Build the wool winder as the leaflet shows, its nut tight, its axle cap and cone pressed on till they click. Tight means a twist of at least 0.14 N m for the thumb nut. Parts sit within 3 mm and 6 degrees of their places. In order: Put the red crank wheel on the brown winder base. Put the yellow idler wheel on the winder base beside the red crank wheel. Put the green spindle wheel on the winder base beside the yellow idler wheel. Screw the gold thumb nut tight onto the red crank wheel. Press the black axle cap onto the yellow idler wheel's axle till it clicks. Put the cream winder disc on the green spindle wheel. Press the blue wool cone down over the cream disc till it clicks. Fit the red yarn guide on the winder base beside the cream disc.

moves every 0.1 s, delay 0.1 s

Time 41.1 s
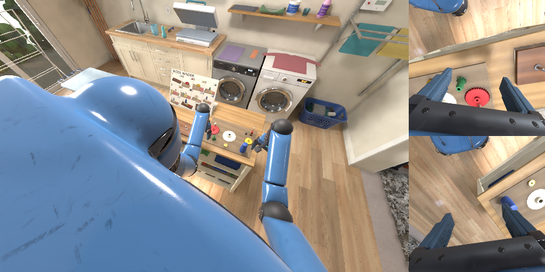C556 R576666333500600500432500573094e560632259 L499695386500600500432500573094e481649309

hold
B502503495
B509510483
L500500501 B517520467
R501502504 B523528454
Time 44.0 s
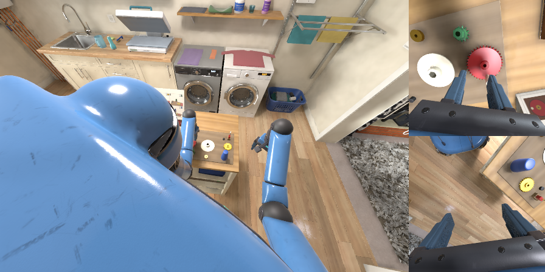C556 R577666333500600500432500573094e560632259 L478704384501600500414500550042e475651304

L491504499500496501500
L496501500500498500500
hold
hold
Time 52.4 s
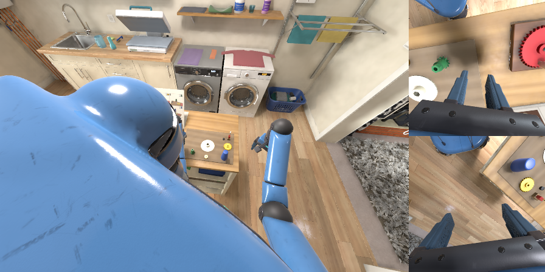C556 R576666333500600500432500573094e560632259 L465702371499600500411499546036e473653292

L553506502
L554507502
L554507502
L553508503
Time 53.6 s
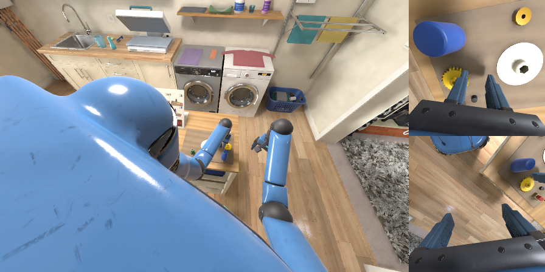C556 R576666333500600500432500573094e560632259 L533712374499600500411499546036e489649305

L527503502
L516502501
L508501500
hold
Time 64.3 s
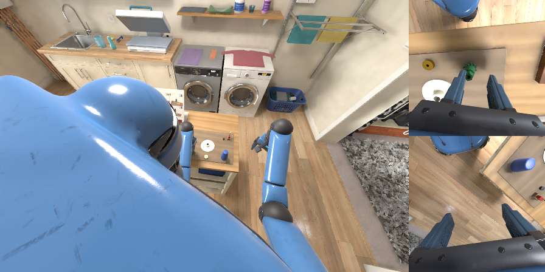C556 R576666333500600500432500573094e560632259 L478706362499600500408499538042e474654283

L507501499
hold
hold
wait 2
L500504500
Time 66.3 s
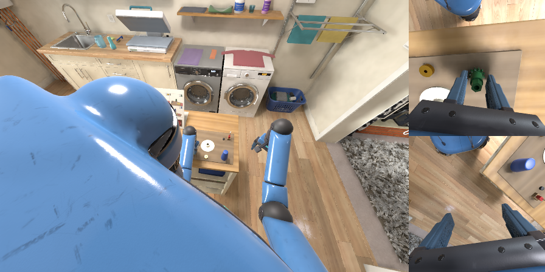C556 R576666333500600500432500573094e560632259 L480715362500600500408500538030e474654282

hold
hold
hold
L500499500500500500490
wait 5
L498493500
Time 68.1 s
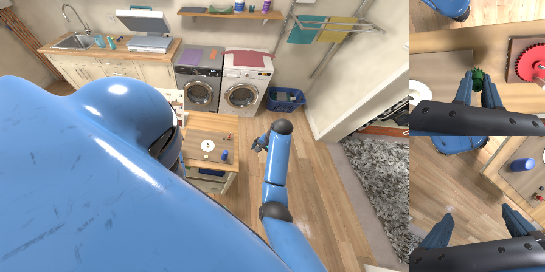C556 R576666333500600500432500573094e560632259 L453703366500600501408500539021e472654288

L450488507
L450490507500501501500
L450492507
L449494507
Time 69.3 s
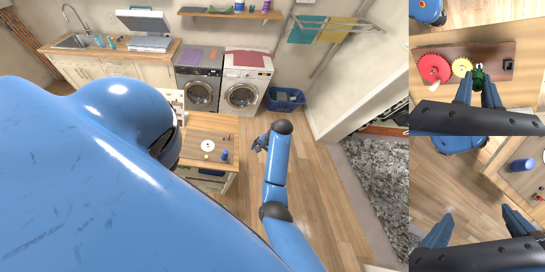C556 R577666333500600500432500573094e560632258 L393697375501600500409501542021e445643314

hold
hold
hold
hold
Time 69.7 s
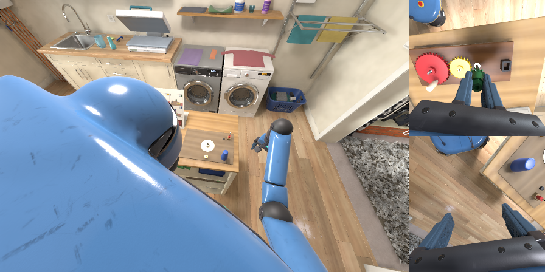C556 R576666333500600500432500573094e560632259 L392697375500600500409500542021e444642314

L500502500501501500500
L500504500501502500500
L500505499
L500505499
L500505500
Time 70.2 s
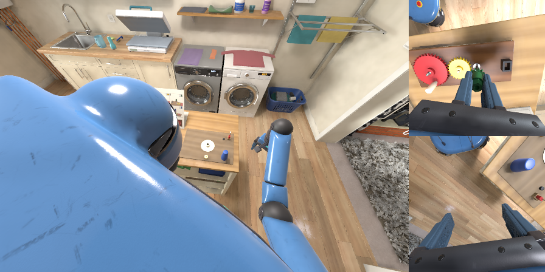C556 R576666333500600500432500573094e560632259 L392699375500600501410500544021e444642314

L500505500
L500506500
L500506500
L500505500
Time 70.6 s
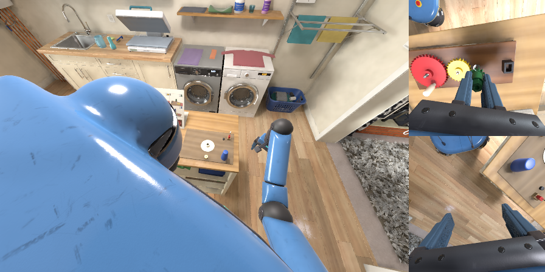C556 R576666333500600500432500573094e560632258 L392702375500600501410500544021e444642314

L500504500
L500505499
L500505499
L500505500
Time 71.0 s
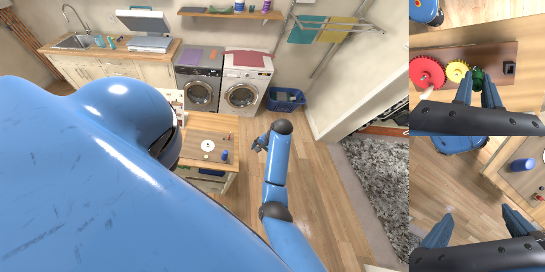C556 R576666333500600500432500573094e560632259 L392704375500600501410500544021e444642314

L500505500
L500505500
L500505500
L500505500
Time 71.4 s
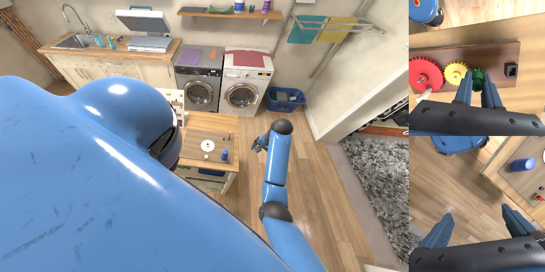C556 R576666333500600500432500573094e560632258 L392707375500600501410500544021e444642314

L500505500
L500505500
L500504500
L500503499
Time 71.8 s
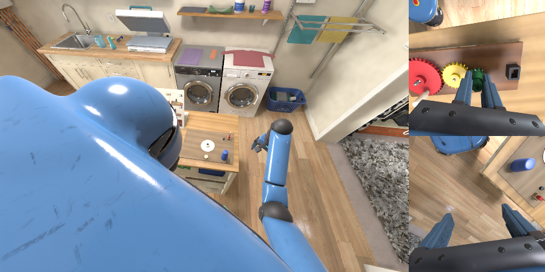C556 R576666333500600500432500573094e560632258 L392709375500600501410500544021e444642314

hold
hold
L500499500500500500515
hold
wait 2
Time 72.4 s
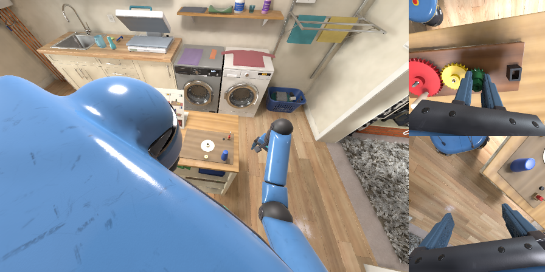C556 R576666333500600500432500573094e560632258 L392710375500600501410500544021e444642314

hold
hold
hold
hold
L500493499
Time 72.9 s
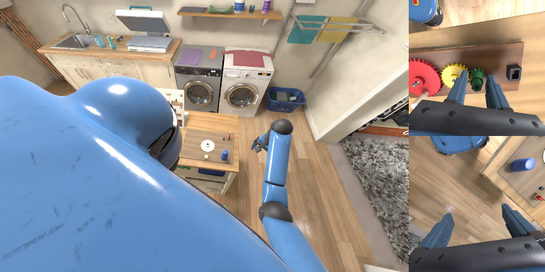C556 R576666333500600500432500573094e560632258 L392710375500600501410500544036e444642314

L501485499500500500506
L506477498
L514474496499500500500
L526484494499499500500
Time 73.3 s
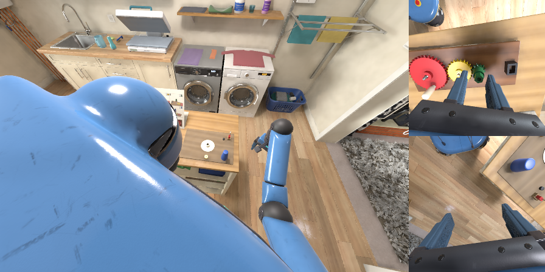C556 R577666333500600500432500573094e560632258 L394702374500600501410500544040e445643313

L536495493
L545500492
L550501491500499500500
L551502490
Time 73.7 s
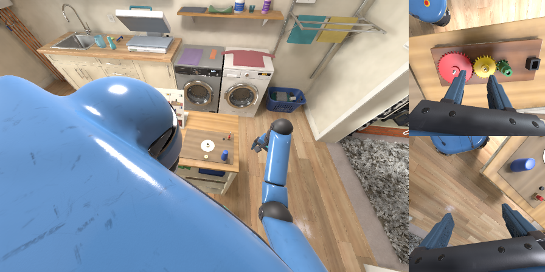C556 R576666333500600500432500573094e560632259 L411699371499600500410499543042e455648307

L550503490
L550505490500499499500
L549507491
L549509491500499499500
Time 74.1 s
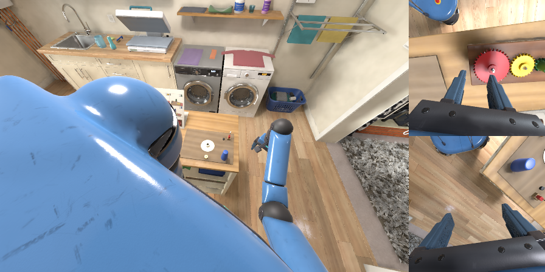C556 R576666333500600500432500573094e560632259 L436701367499600501409499542042e468653294

L550510490
L550510490500499500500
L550510490500499500500
L550510490500499499500
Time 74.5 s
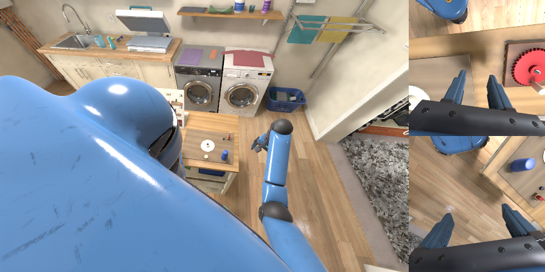C556 R576666333500600500432500573094e560632259 L459706362499600500408499540042e473654284

L549509490500499499500
L549510491500499499500
L549511491500499499500
L549510491500499499500
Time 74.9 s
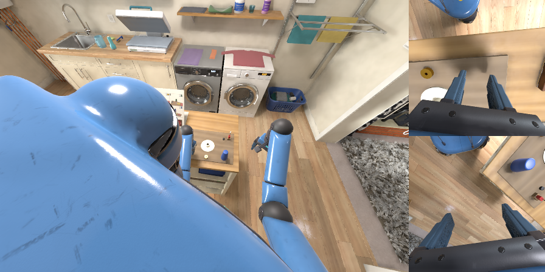C556 R576666333500600500432500573094e560632259 L478710359499600500408499539042e474654279

L549510491
L544509493500499499500
L537508495
L525505496
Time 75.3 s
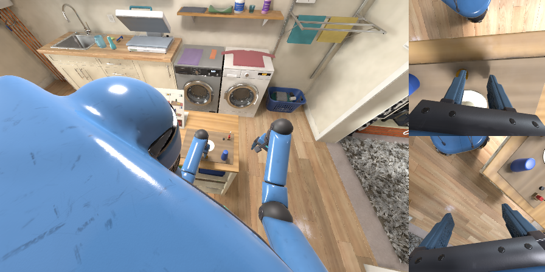C556 R576666333500600500432500573094e560632259 L500714355499600500407499537042e474654279

L515503498
L507501500
L502500500
hold
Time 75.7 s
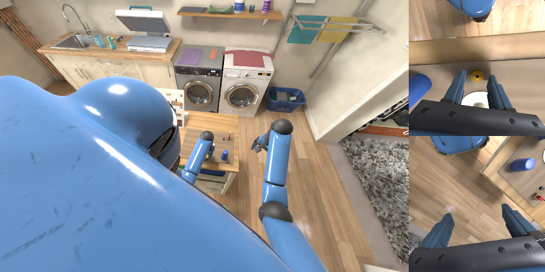C556 R576666333500600500432500573094e560632259 L504715354500600500407500537042e474654280

hold
L500504500
L499508500
L499509499
L500508500
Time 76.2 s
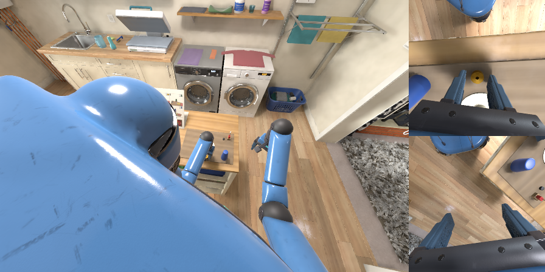C556 R576666333500600500432500573094e560632259 L504717354500600500407500537042e474654280

hold
hold
L500500500500500500475
L500500499
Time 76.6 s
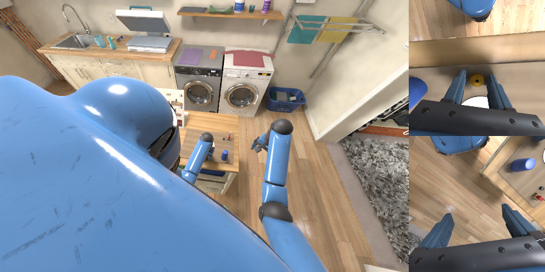C556 R576666333500600500432500573094e560632259 L504719354500600500407500537042e474654280

hold
hold
hold
hold
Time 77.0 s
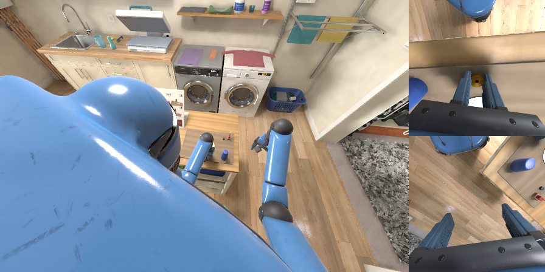C556 R576666333500600500432500573094e560632259 L504719354500600500407500537025e474654280

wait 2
L498493501500498500490
L495487501500494500500
L484487502500484500500
L473488505500473500500
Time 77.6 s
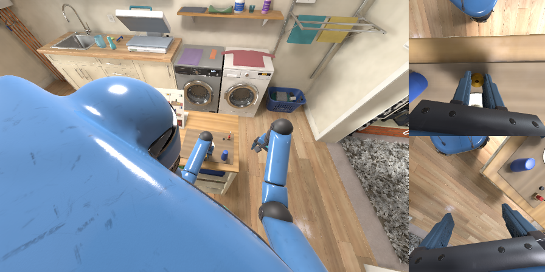C556 R576666333500600500432500573094e560632258 L502716354500600500405500530025e474654280

L464491507500464500500
L459494507500458501500
L458495507500456501500
L458495508500456501500
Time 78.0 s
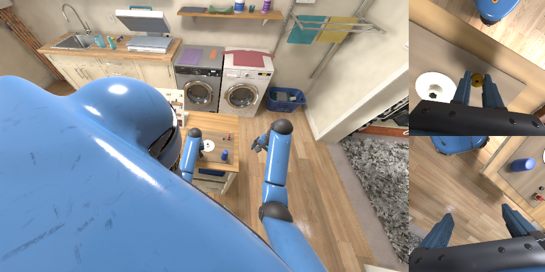C556 R577666333500600500432500573094e560632259 L483712358500600500406500465025e474654278

L458495508500456500500
L458495508500457500500
L458495509500457501500
L458495509500456501500
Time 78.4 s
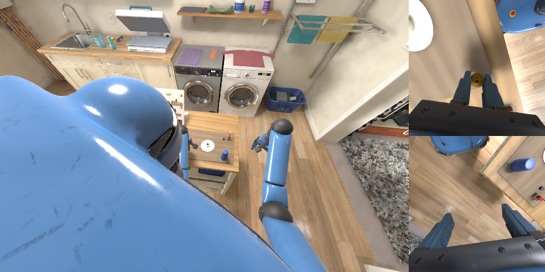C556 R576666333500600500432500573094e560632259 L464710361500600500449500414025e474654282

L458495508500456501500
L458495508500456501500
L458495508500457500500
L458495508500457500500
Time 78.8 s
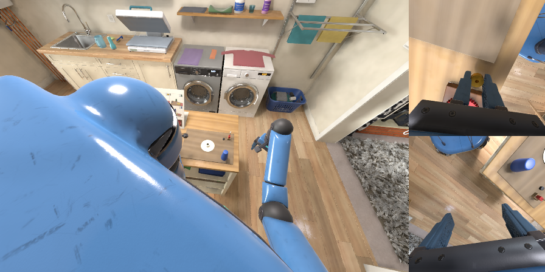C556 R576666333500600500432500573094e560632259 L446708365501600500515500401025e471654289

L458495508500457501500
L459495509500458501500
L464495508500462500500
L470495505500469500500
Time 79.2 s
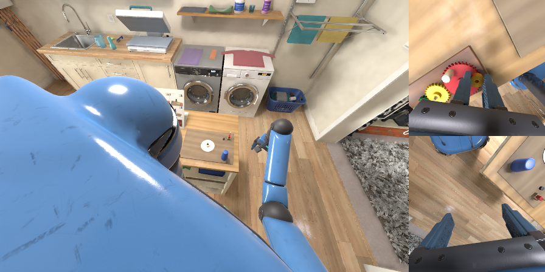C556 R576666333500600500432500573094e560632259 L430706368500600500566500425025e466652296

L480497503500479501500
L488498502500487501500
L495499501500494500500
hold
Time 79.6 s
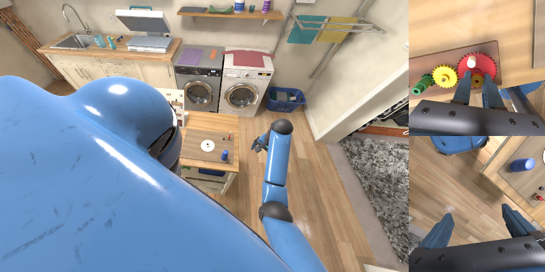C556 R577666333500600500432500573094e560632259 L422705369500600500585500448025e462651301

hold
L500499500
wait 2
L500501499
L500503499
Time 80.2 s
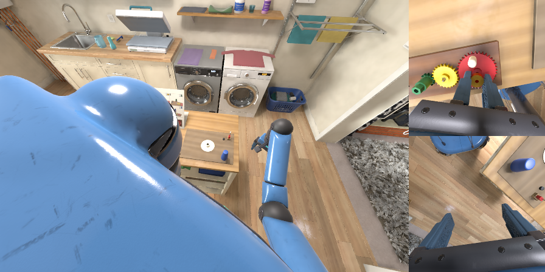C556 R576666333500600500432500573094e560632258 L422705370500600500585500447025e462651301

L501505499
L501505499
L500505500
L500505500
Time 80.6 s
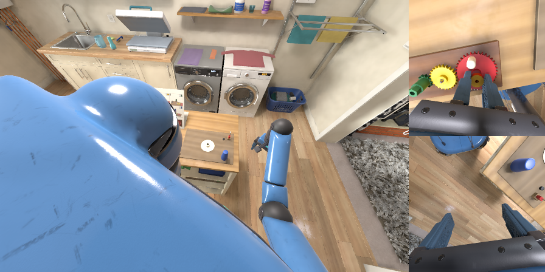C556 R576666333500600500432500573094e560632259 L422707369500600500585500447025e462651300

L500505500
hold
hold
L500500499500524500500
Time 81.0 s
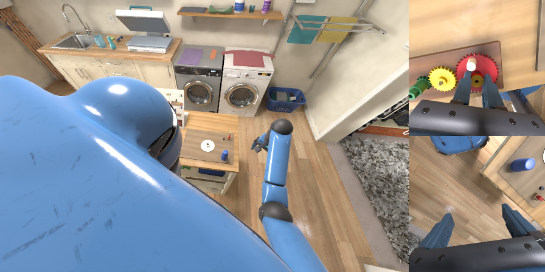C556 R576666333500600500432500573094e560632259 L422709369500600500585500447025e462651300

L500501499500548500500
L500501499500555500500
L500501499500556500500
L500501499500556500500
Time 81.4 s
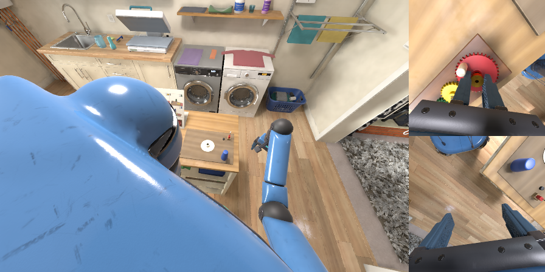C556 R576666333500600500432500573094e560632258 L422709369500600500533500405025e462651300

L500501499500556500500
L500501499500556500500
L500501499500556500500
L500501499500557500500
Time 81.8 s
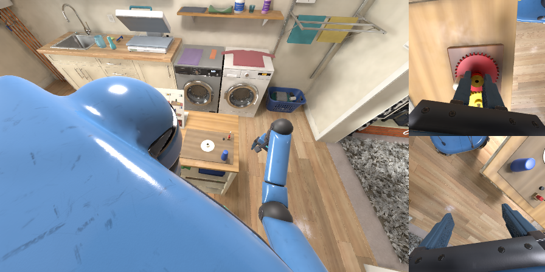C556 R576666333500600500432500573094e560632258 L421709369500600500449500414025e462651300

L500501498500556500500
L500501498500556500500
L500501498500557500500
L500501498500557500500
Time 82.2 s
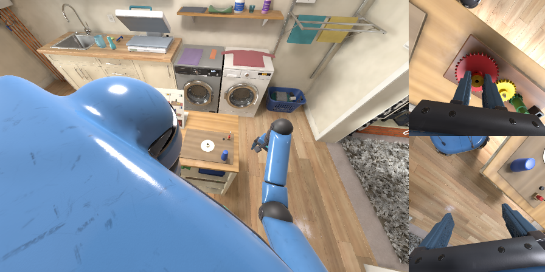C556 R576666332500600500432500573094e560632258 L421709369500600500400500495025e462651300

L500501498500556500500
L500501498499556500500
L500501498499556500500
L499501499500556500500
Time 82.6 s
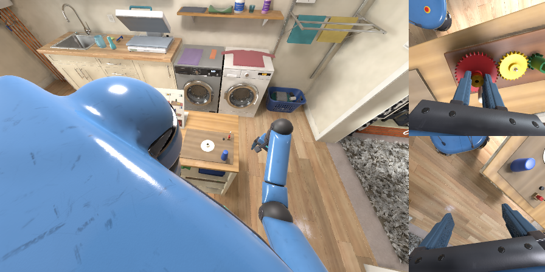C556 R576666333500600500432500573094e560632258 L421709369500600500424500565025e462651300

L499501499500556500500
L499501499500556501500
L499501499500552501500
L499501499500532500500
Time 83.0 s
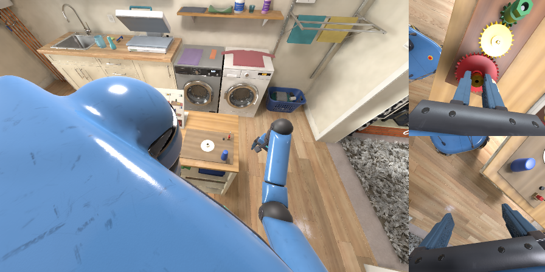C556 R576666333500600500432500573094e560632259 L421709370500600500509500600025e462651300

L499501499500511500500
hold
hold
L500500500500500500500
hold
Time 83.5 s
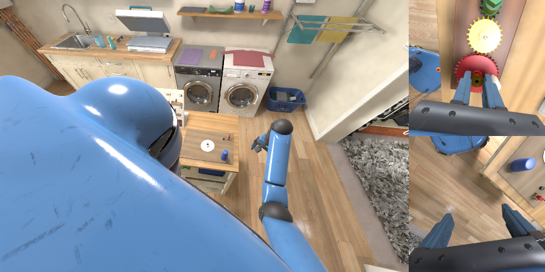C556 R576666333500600500432500573094e560632259 L421709370500600500519500598025e462651300

hold
hold
L499500500500500500514
L499500500500500500508
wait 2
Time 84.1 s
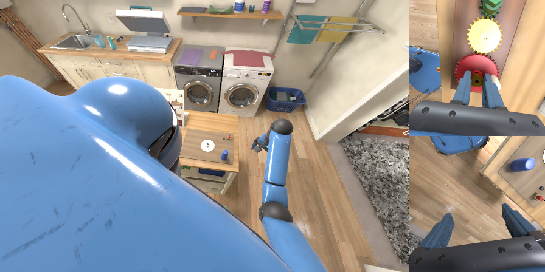C556 R576666333500600500432500573094e560632259 L421709370500600500519500598025e462651300

hold
hold
L500499500500498500500
L500499499500480500500
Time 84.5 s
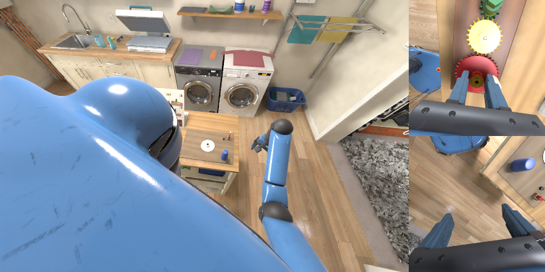C556 R577666333500600500432500573094e560632259 L421709370500600500519500598033e462651300

L500500499500457500500
L500500499500447500500
L500500500500444500500
L500500500500444500500
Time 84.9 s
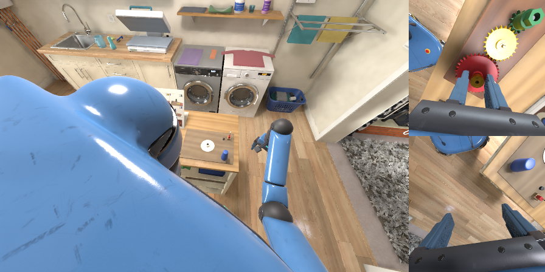C556 R576666333500600500432500573094e560632259 L421709369500600500466500594032e462651300

L500499500500444500500
L500499500500443500500
L500500500500444500500
L500500500500444500500
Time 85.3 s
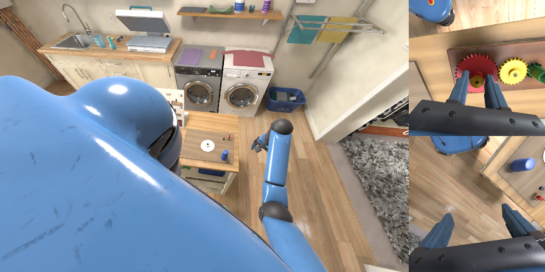C556 R576666333500600500432500573094e560632259 L421709369500600500403500523032e462651300

L499500500500444500500
L499499500500444500500
L499499500500444500500
L499500500500444500500
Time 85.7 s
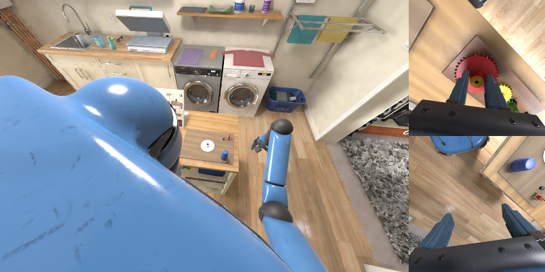C556 R576666333500600500432500573094e560632258 L421709369500600500413500450032e462651300

L499500499500443500500
L499500499500444501500
L500500499500444501500
L500500498500444500500
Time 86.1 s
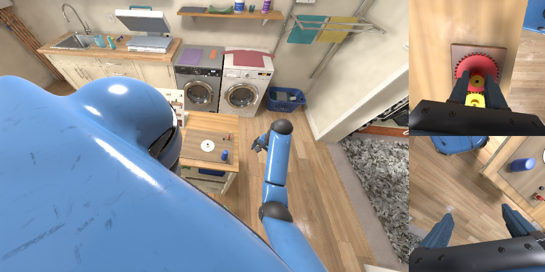C556 R576666332500600500432500573094e560632258 L421709369500600500493500400032e462651300

L500499498500444500500
L500499499500444500500
L500500499500445500486
L500500499500463500500
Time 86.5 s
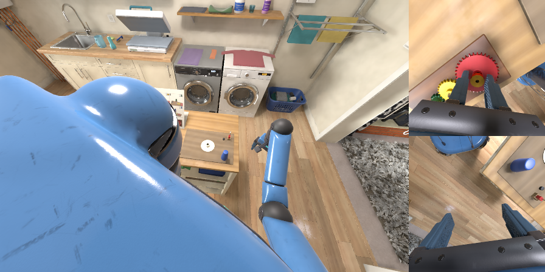C556 R577666332500600500432500573094e560632258 L422709369500600500571500430032e462651300

L500500499500486500500
hold
L500499500500502500500
L500499500500520500500
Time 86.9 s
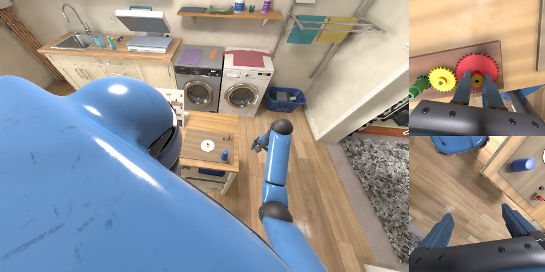C556 R576666333500600500432500573094e560632259 L421709369500600500585500448025e462651300

L500499500500542500492
L500499500500553500500
L500500500500556500500
L500500499500556500500
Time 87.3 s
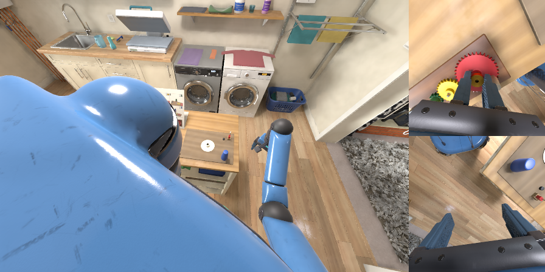C556 R577666333500600500432500573094e560632258 L422709369500600500537500407025e462651300

L500499499500557500500
L500499499500557500500
L500499499500556500500
L500499499500556500500
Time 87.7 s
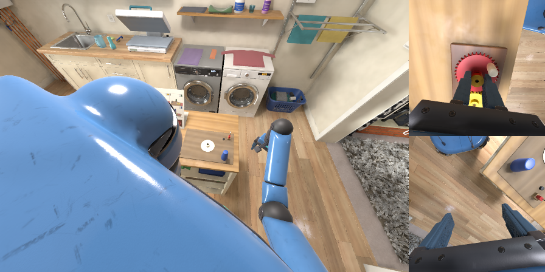C556 R577666332500600500432500573094e560632258 L421709369500600500462500408025e462651300

L500499498500556500500
L500499498500556500500
L500499498500556500500
L500499498500556500500
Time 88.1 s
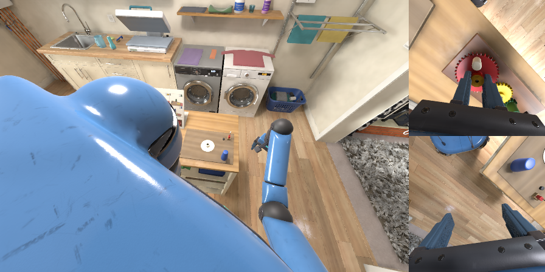C556 R576666332500600500432500573094e560632258 L421709369500600500405500469025e462651300

L500499498500557500500
L499499498500557500500
L499500498500556500500
L499500498500556501500
